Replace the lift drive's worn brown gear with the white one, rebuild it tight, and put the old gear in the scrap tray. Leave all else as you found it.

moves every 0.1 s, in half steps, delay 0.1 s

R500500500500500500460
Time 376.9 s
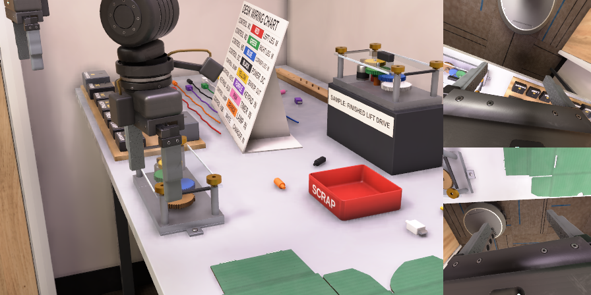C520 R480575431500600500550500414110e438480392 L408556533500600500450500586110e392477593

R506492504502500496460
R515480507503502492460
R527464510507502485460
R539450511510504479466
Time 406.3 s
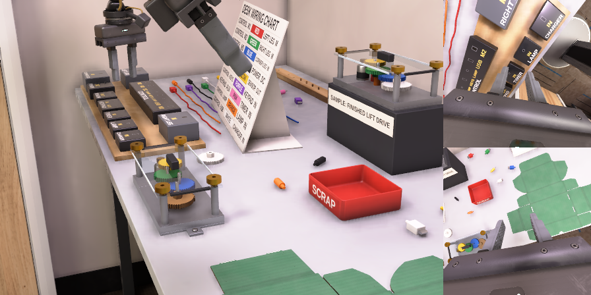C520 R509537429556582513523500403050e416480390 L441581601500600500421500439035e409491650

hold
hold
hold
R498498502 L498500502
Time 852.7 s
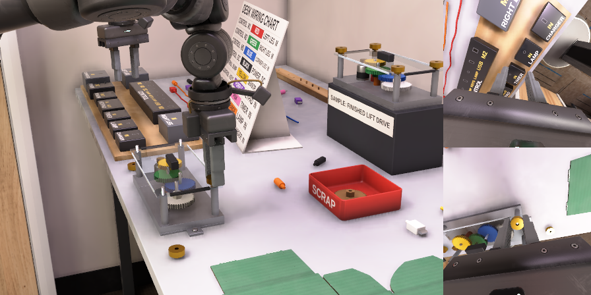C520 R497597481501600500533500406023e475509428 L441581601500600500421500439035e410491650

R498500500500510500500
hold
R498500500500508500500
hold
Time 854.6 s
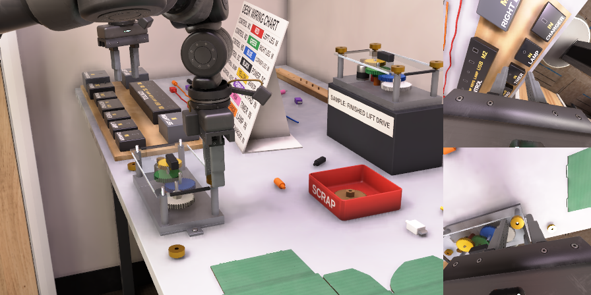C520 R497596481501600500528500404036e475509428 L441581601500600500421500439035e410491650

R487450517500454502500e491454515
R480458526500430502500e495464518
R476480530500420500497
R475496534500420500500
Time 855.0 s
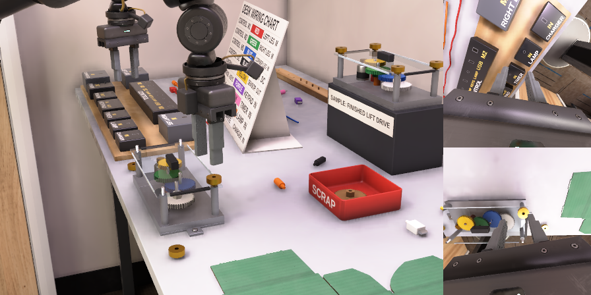C520 R494588485500600500559500419041e473500430 L441581601500600500421500439035e410491650

R475502536500420500500
R475500536500418500500
R473500536500418500500e506486532
R471502536500420500500e505484534
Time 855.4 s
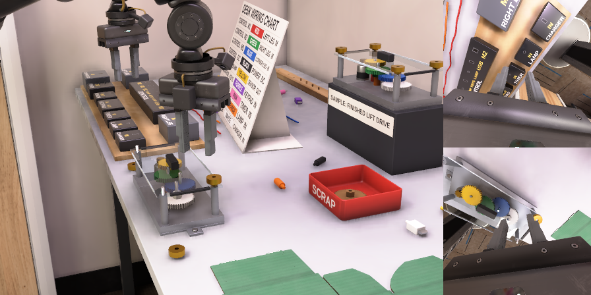C520 R489588492500600500594500465038e474498435 L441581601500600500421500439035e410491650

R471502534500420500500
R471502534500420500500
R473500534500420500500
R473502534500420500500
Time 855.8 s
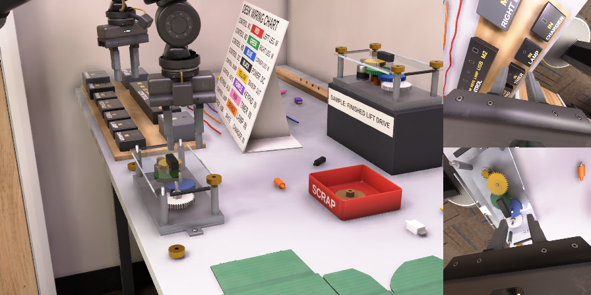C520 R483588499500600500598500522038e476496442 L441581601500600500421500439035e410491650

R473502536500420500500e503488538
R473502536500420500500
R473500536500420500500
R475500536500422500500
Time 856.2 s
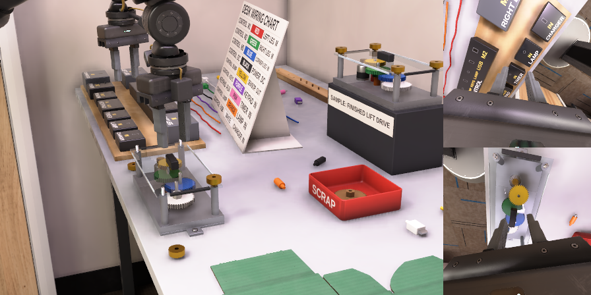C520 R477589508500600500565500576038e477494452 L441581601500600500421500439035e410491650

R475500536500420500500
R473500534500420500500
R473500534500420502500
R473500534500420502500
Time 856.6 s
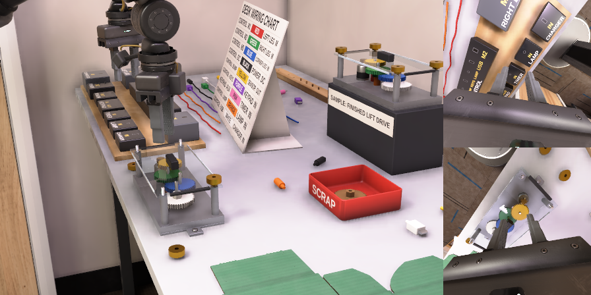C520 R472589514500600500520500598038e477493458 L441581601500600500421500439035e410491650

R475502536500420500500
R475502536500420500500
R473500536500420500500
R473500536500420500500e495490541
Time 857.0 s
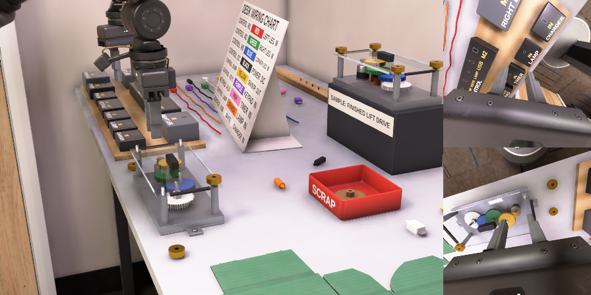C520 R467589521500600499463501593038e477493466 L441581601500600500421500439035e410491650

R473500534502420500500e493490543
R473500534500420500500e493490541
R473500534500420500500e491494541
R475502536500420500500e491494541
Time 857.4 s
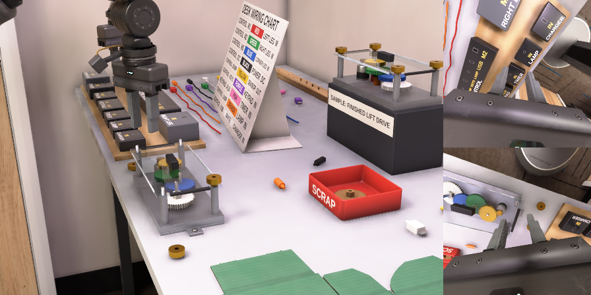C520 R461589529500600500418501558038e476491475 L441581601500600500421500439035e410491650

R475500536500420502500e491494541
R473504534500420500500e491496541
R473510534500424500500e491502543
R474526532500432500500e495514544
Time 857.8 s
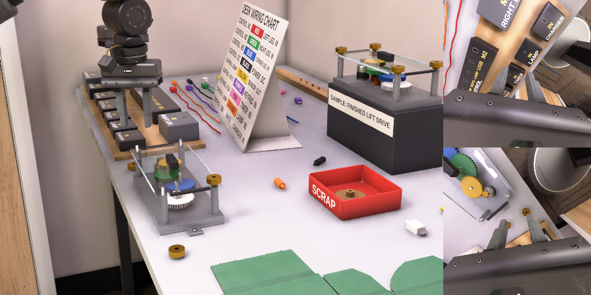C520 R456590536500600500400500504038e474490484 L441581601500600500421500439035e410491650

R478546530500444502500e502530548
R484564523500460500500
R489572515502474500500
R495566508502486500500
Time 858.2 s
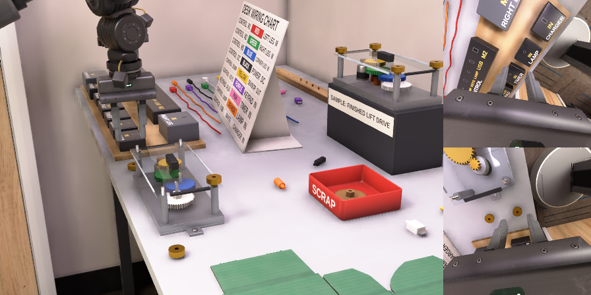C520 R452600542500600499405500468038e474495494 L441581601500600500421500439035e410491650

R500552502
R500532500
R500514500
hold
